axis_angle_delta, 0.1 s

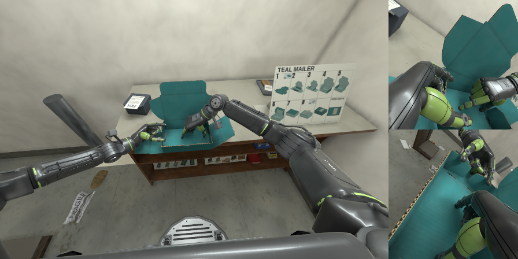R 506 -26 834, 1 1 -100, 1 100 1, 67, tips 16 -10 123, 15 100 125, 6 43 75, -10 41 66, -22 39 60. L 499 112 884, 1 -98 -17, -100 -1 -1, 51, tips 20 -2 126, 17 -91 127, 6 -44 70, -10 -41 63, -21 -40 57. Base. Head -4 49. Camera 98 -4 1352, 66 -5 -75, -7 -100 0

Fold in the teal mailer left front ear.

right position: -0.2 -0.2 -1.0; rotation: -0.73 0.64 -0.22 0.7; gripper: 5.3; thumb: 0.2 0.3 0.1; index: 0.0 -0.9 0.1; middle: 0.0 0.0 0.0; little: 0.0 0.0 -0.1
left position: 0.0 0.0 -0.5; rotation: 0.65 0.76 0.06 0.3; gripper: 4.3; thumb: -0.5 -0.6 0.0; index: -0.1 0.5 0.0; middle: 0.0 0.0 -0.3; ring: 0.0 0.0 -0.2; little: 0.0 0.0 -0.2
base: 0.0 0.0 0.0
